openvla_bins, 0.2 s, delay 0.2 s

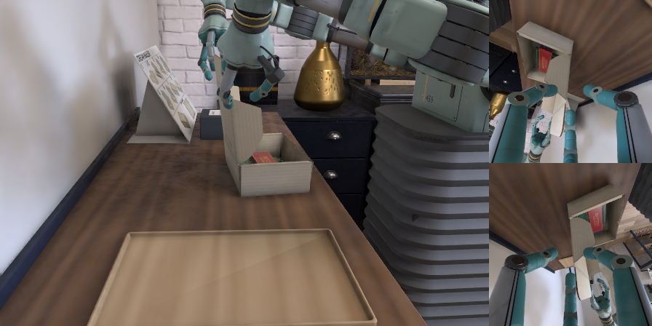R -71 -241 1066, 5 97 -24, 73 -20 -65, 47, tips 0 -31 147, 27 16 147, -27 16 147. L -12 -132 762, -14 60 79, -50 65 -58, 47, tips 0 31 146, 27 -16 147, -28 -16 147. Base. Camera 370, 1 -94 -34

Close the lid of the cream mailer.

129 147 129 128 127 129 84 128 128 128 128 128 128 128 128 128 127 144 138 127 128 129 84 128 128 128 128 128 128 128 128 128 128 128 128
